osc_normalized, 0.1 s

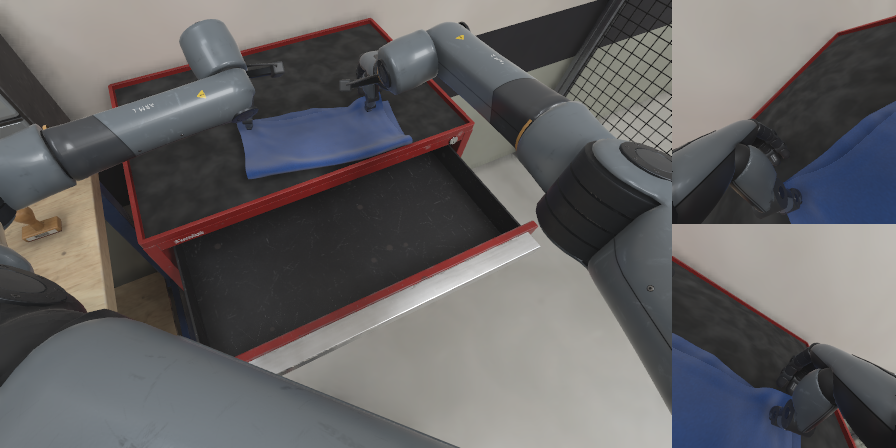R 725 174 992, 18 11 -98, 87 45 21, 26, tips 17 25 123, 25 68 124, 6 68 125, -14 68 121. L 599 394 986, 0 0 -100, -84 -54 0, 44, tips 17 -17 123, 26 -77 125, 6 -77 124, -15 -78 121. Camera 115 23 1475, 50 18 -84, 34 -94 0

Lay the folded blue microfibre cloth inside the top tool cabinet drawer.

[0.019, 0.011, 0.008, 0.022, -0.031, 0.001, 0.45, 0.000, 0.000, 0.000, 0.000, 0.000, 0.000, 0.000, 0.000, 0.000, 0.000, 0.000, 0.000, 0.027, 0.016, 0.007, 0.000, 0.000, 0.000, 0.08, 0.000, 0.000, 0.000, 0.000, 0.000, 0.000, 0.000, 0.000, 0.000, 0.000, 0.000, 0.000]
